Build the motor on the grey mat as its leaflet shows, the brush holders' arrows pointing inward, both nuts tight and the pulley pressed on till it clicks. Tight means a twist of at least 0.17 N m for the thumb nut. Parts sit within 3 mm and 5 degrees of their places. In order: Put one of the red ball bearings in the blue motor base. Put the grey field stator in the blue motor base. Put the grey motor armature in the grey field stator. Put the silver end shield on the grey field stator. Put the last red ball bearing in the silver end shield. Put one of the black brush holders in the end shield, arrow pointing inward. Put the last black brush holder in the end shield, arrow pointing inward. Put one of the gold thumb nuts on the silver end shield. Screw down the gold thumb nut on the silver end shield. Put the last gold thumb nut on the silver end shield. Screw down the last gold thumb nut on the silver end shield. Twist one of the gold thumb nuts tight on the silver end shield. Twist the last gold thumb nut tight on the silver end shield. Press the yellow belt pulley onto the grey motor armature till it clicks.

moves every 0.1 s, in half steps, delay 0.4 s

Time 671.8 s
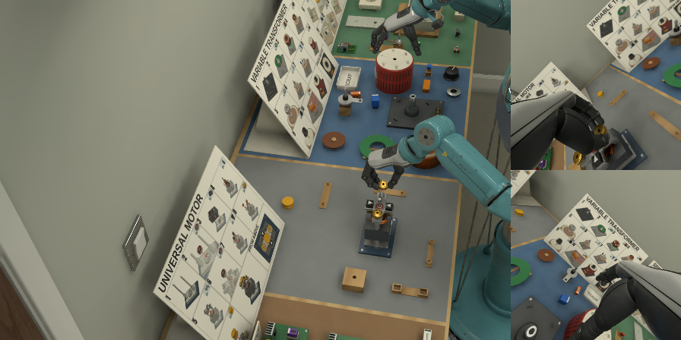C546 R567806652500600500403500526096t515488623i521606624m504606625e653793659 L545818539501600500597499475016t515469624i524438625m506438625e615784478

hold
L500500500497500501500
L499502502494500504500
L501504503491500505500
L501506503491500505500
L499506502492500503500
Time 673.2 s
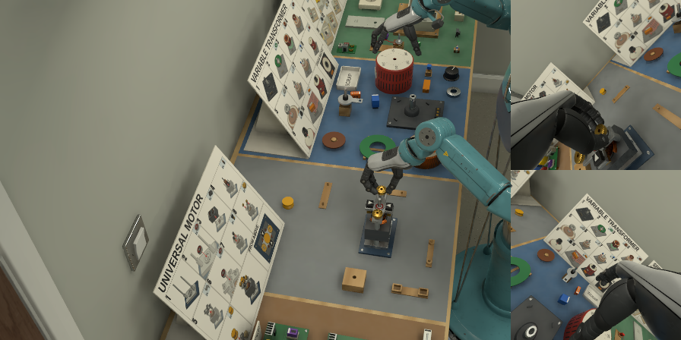C546 R567806652500600500403500526096t515488623i521606624m504606625e653793659 L544821538496600492597502475016t515469624i524438625m506438625e615785480

L500504500t502484495m500508496
L500500500t502483495i499507498m500509496
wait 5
Lt501490498i499504499m500505498
Lt500499500i500501500m500501500
Lt500501500i500499500m500499500
Lt500501500i500498500m500499500
Lt500502500i500498500m500498500
Lt500502500i500497500m500497500
Lt500508500i500492500m500492500
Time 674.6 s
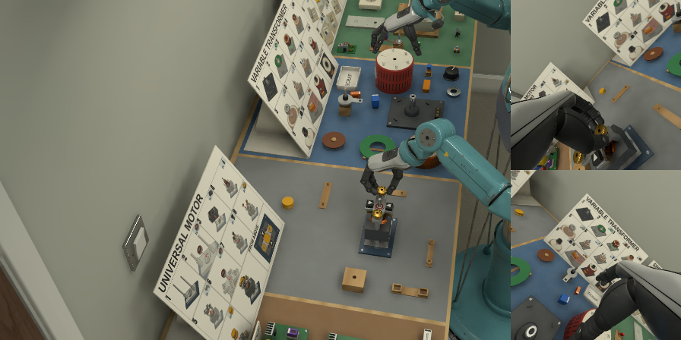C546 R567806652500600500403500526096t515488623i521606624m504606625e653793659 L544821538496600492597502475018t515470625i524437625m507437625e616785480

Lt500511500i500489500m500488500
Lt500509499
Lm500495500
hold
hold
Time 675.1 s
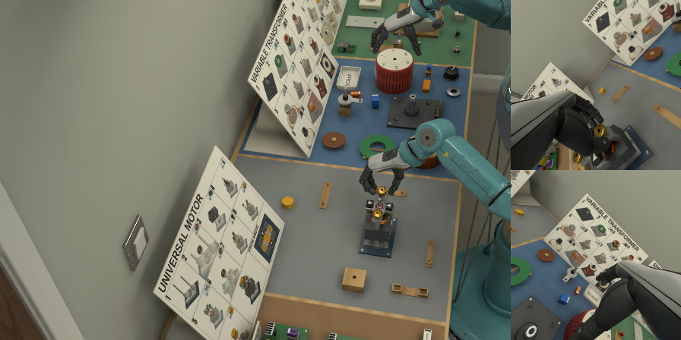C546 R567806652500600500403500526096t515488623i521606624m504606625e653793659 L544821538496600492597502475030t515476625i524431625m507431625e616785480

L491502501503500497500
L471504503511500494500
L461502501514500493500
L467500491509500495500
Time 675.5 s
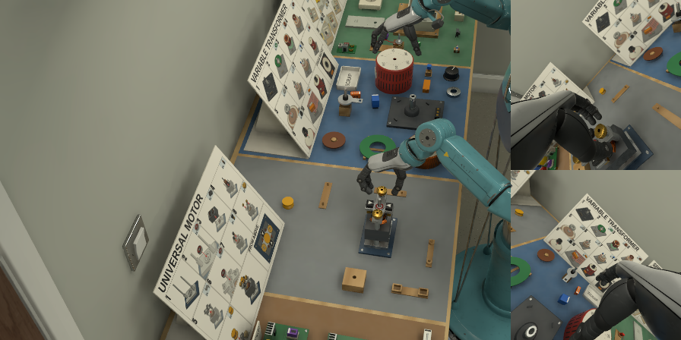C546 R567806652500600500403500526096t515488623i521606624m504606625e653793659 L544821538496600492597502475043t515482624i524424625m507424625e616785480

L472498484t500496500
L470500488t499491500
L471500501t499489500
L476500516t501489500
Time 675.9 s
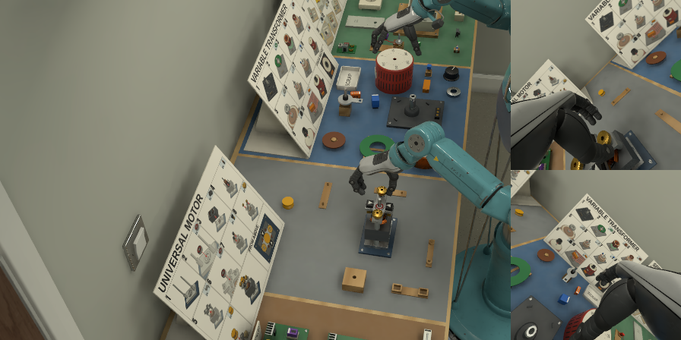C546 R567806652500600500403500526096t515488623i521606624m504606625e653793659 L539822539501600499597499475049t516489624i524424625m507424625e613784480

L487500527t503492500
L499500530
L510500528t504499500
L520500521t503502500
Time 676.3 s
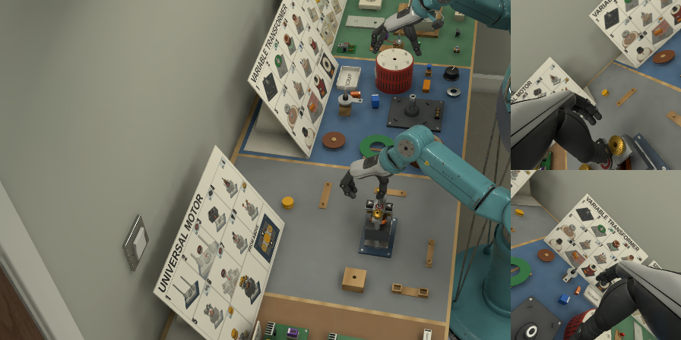C546 R567806652500600500403500526096t515488623i521606624m504606625e653793659 L534822537501600499597499475044t512483624i524424625m507424625e610783480

L524500510t502504500
L527502498t500505500
L523502486t499507501
L515502474500500500500t497508501
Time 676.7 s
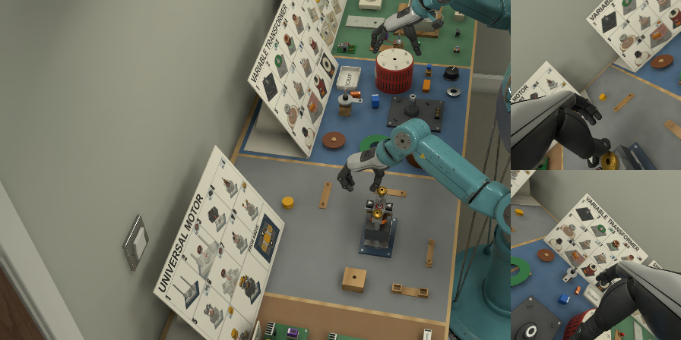C546 R567806652500600500403500526096t515488623i521606624m504606625e653793659 L534822543501600499597499475037t516476624i524424625m507424625e607785485

L505502467t495509501
L492502467t493508500
L479502472t490504500
L469502481t489498499
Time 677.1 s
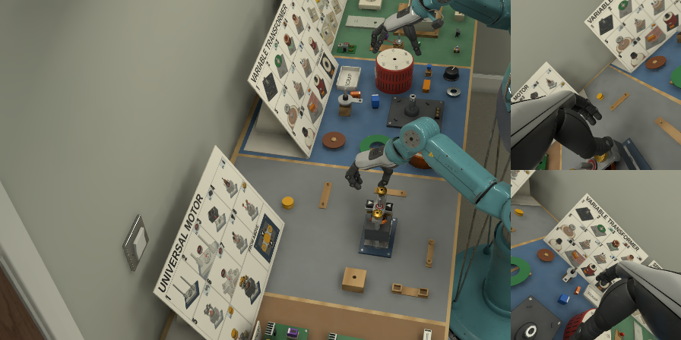C546 R567806652500600500403500526096t515488623i521606624m504606625e653793659 L539822542500600500597500475038t520477624i524424625m507424625e611786484

L467500497t492492499
L475498514t497491499
L487498523t501494500
L498500527t504495500
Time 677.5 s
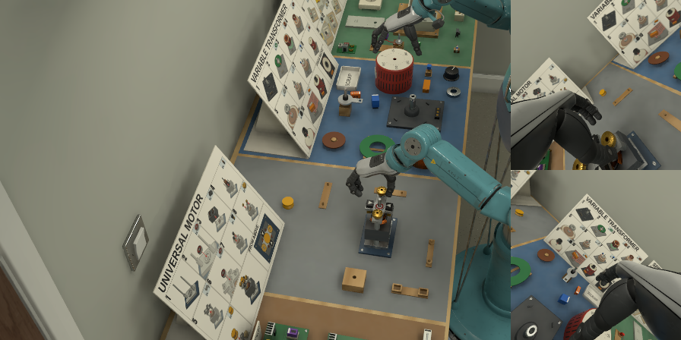C546 R567806652500600500403500526096t515488623i521606624m504606625e653793659 L537822537501600500597499476053t515492625i524424625m507424625e612784480

L508502529t506497501
L520502525t507499501
L527502513t508503501
L530502499t507506501
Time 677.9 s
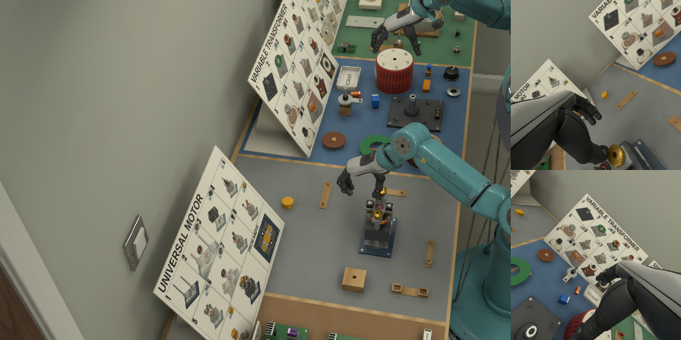C546 R567806652500600500403500526096t515488623i521606624m504606625e653793659 L533822539500600499597500475043t508483624i524424625m507424625e608784482

L527504487t504509501
L519504475t501510501
L505502467t497510501
L493502465t494508501
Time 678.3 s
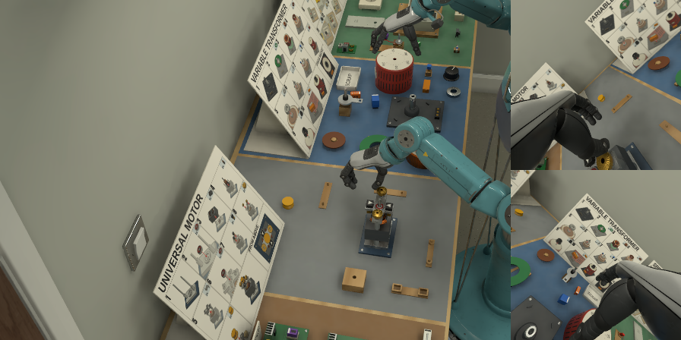C546 R567806652500600500403500526096t515488623i521606624m504606625e653793659 L536822544500600500597500475036t516475624i524424625m507424625e609786485

L482502469t492505500
L472502480t491499500
L467500495t490493499
L471498512t493488499
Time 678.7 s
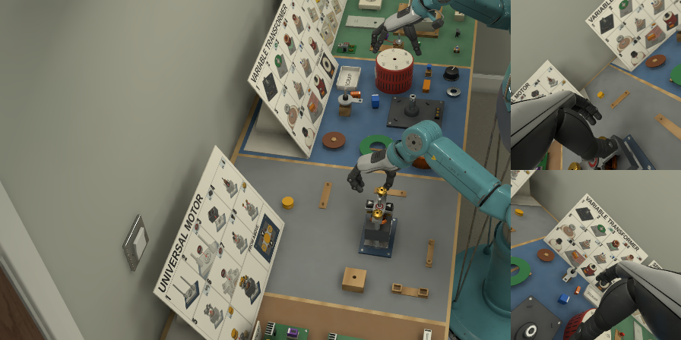C546 R567806652500600500403500526096t515488623i521606624m504606625e653793659 L539822540501600500597500475047t525486625i524424625m507424625e612785482

L482498523t498487499
L497500529t502490500
L508500527t504494500
L519500523t506498501
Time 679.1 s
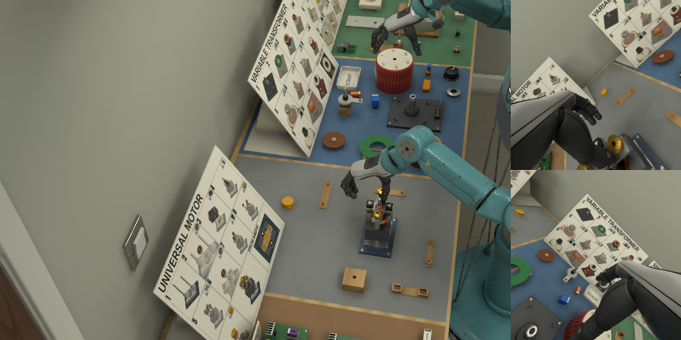C546 R567806652500600500403500526096t515488623i521606624m504606625e653793659 L534822537501600500597499475053t511492624i524424625m507424625e610784480

L527502513t507502501
L530504501t506505501
L527504487t505508501
L519504475t502510501
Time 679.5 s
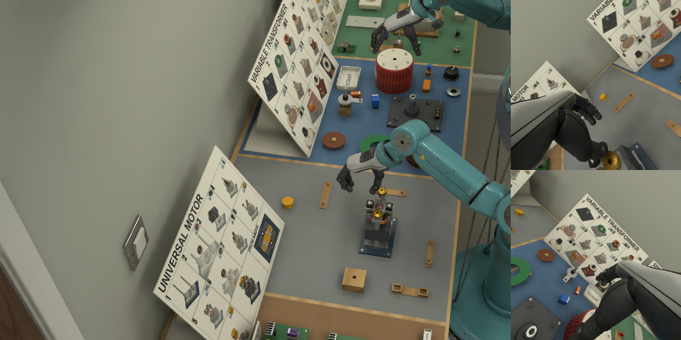C546 R567806652500600500403500526096t515488623i521606624m504606625e653793659 L533822542500600500597500475037t510477623i524424625m507424625e608785485

L506504468t498512501
L495504465t494511501
L483502467t492508501
L473502476t491502500
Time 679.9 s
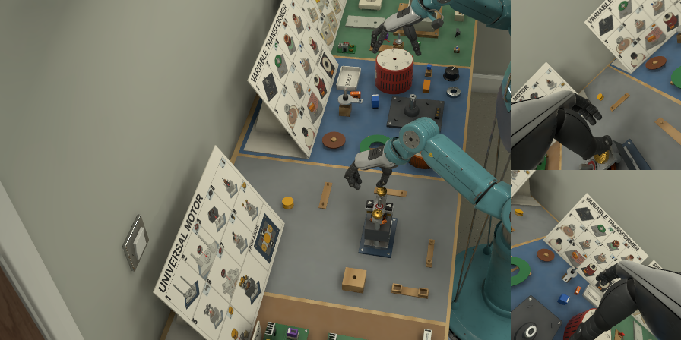C546 R567806652500600500403500526096t515488623i521606624m504606625e653793659 L538822543500600500597500475036t521475623i524424625m507424625e611786484

L468500494t490494500
L470500510t491489500
L480498522t495487500
L494498530t501487499
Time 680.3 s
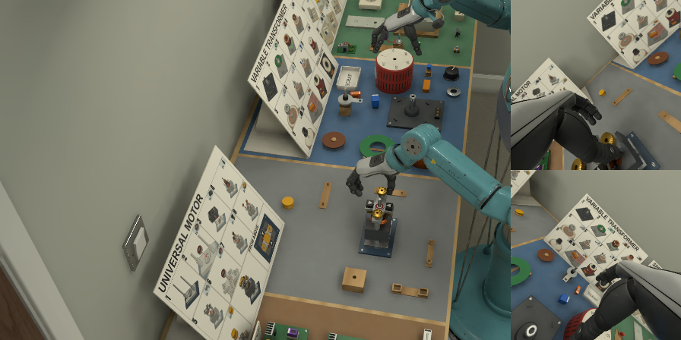C546 R567806652500600500403500526096t515488623i521606624m504606625e653793659 L538822537501600500597499475055t521494625i524424625m507424625e612784480

L508500529t504491499
L518500525t507495500
L521502517t508500501
Lt508504501
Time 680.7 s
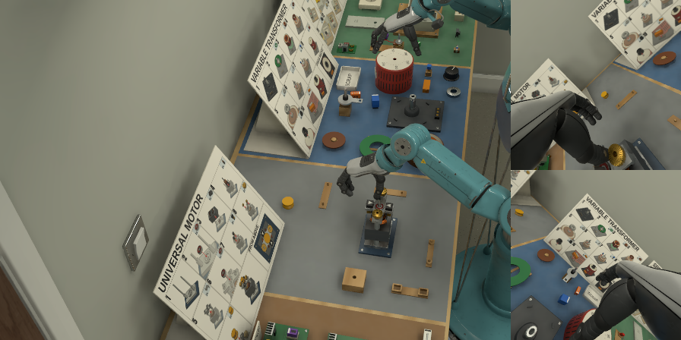C546 R567806652500600500403500526096t515488623i521606624m504606625e653793659 L533822539500600499597499475046t507485624i524424625m507424625e609784482

Lt506506501
Lt503506501
L501500498t501506501
Lt499505501
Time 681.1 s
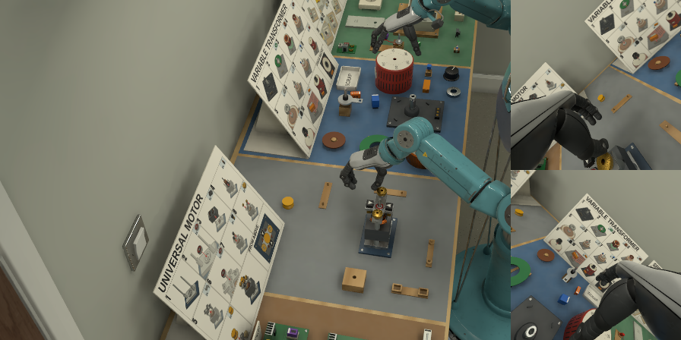C546 R567806652500600500403500526096t515488623i521606624m504606625e653793659 L535822544500600500597500475036t514476624i524424625m507424625e609786485

Lt498505500
Lt497504500
hold
L506500496t496503500e501496492
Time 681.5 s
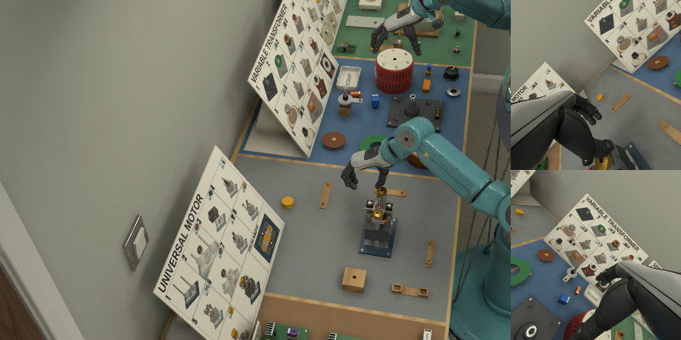C546 R567806652500600500403500526096t515488623i521606624m504606625e653793659 L536822544500600500597500475042t519481625i524424625m507424625e609786486

L516500493t495503500e509494484
L519502484
L517502474t494504500
L506502468
L492502467t491503499
L479500472
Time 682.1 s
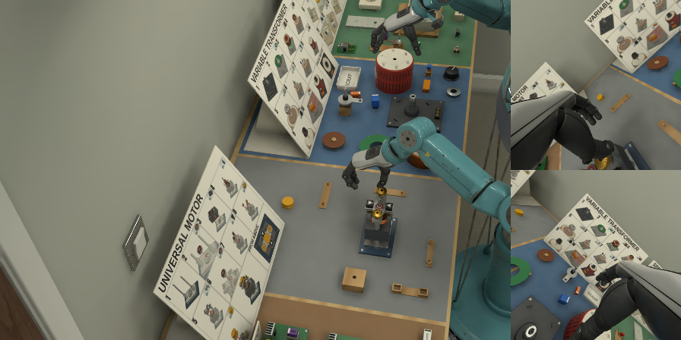C546 R567806652500600500403500526096t515488623i521606624m504606625e653793659 L537822544500600500597500475042t518481625i524424625m507424625e610785484

L473500482t493494499
L473498498t498493500
L478500513t500494500
L485500522t503497500
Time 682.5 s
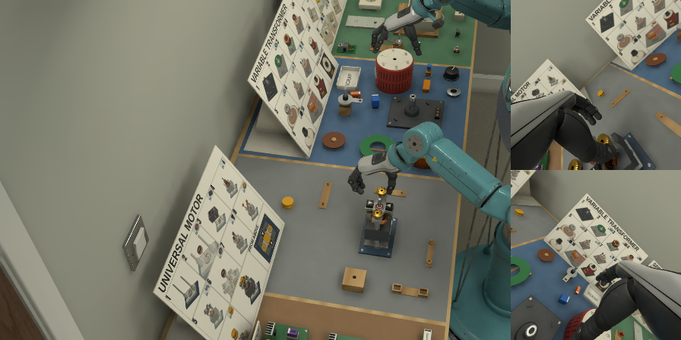C546 R567806652500600500403500526096t515488623i521606624m504606625e653792659 L539823539501600500597499476051t517490625i524424625m507424625e612784480

L493500527t505499500
L506502528t507500501
L519502527t508501501
L527502518t508503501
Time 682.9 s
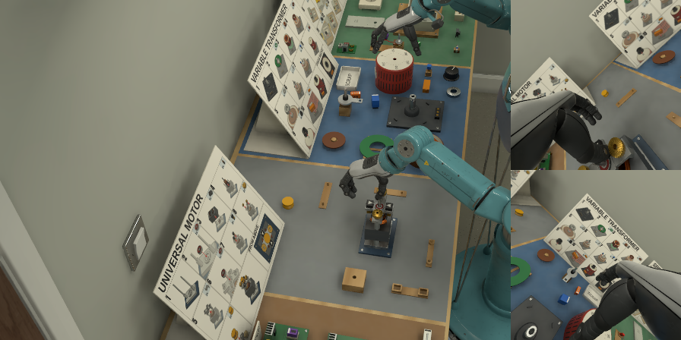C546 R567806652500600500403500526096t515488623i521606624m504606625e653792659 L534823537500600500597499475044t510483624i524424625m507424625e609783481

L531502504t506506501
L528502490t503507501
L520504478t500508501
L509502471t497507500
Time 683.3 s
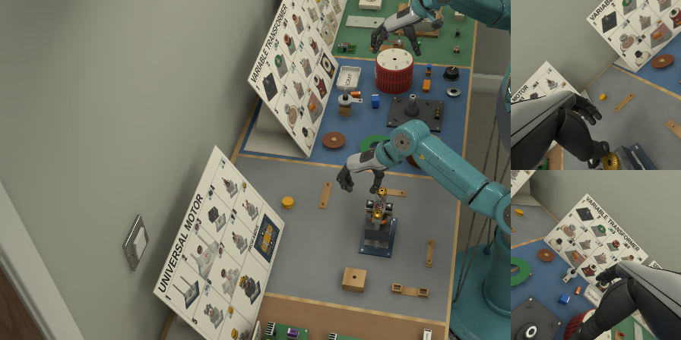C546 R567806652500600500403500526096t515488623i521606624m504606625e653792659 L533822543500600500597500475038t513477624i524424625m507424625e608785485

L498502469t494506500
L484500470
L475500477t491498500
L469500492t491493500
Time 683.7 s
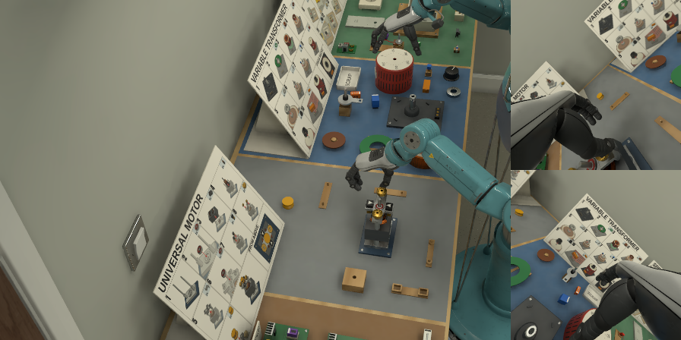C546 R567806652500600500403500526096t515488623i521606624m504606625e653792659 L539822542500600500597500475042t522481625i524424625m507424625e611785482

L471500508t493489500
L480498522t498489499
L492500529t501491499
L504500528t503495500
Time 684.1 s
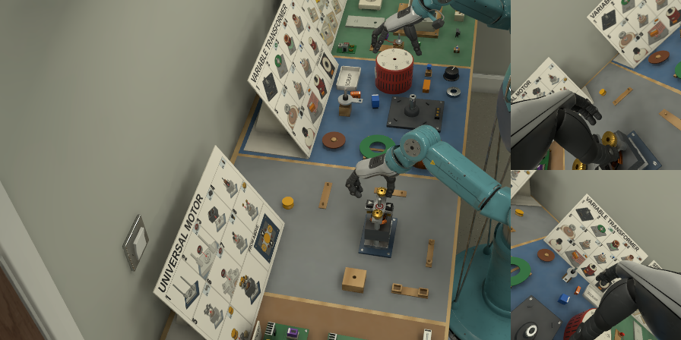C546 R567806652500600500403500526096t515488623i521606624m504606625e653792659 L537823537501600500597499475054t518493625i524424625m507424625e612783479

L516502524t505499500
L524502516t506502501
L528502505t505505501
L529502492t504508501
